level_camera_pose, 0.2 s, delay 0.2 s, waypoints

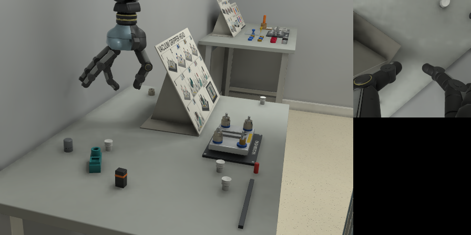R -136 339 1174, 0 100 0, -94 0 -34, 42, tips 0 -34 176, 30 124 157, 0 32 178, -30 124 157. Base. Camera 488, 2 35 93, 100 -5 0
R466585543500600500406500466042t500500500i500500500m500500500r500500500 B500500500

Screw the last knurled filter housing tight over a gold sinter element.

R466587568499600500406499466042 B501500500
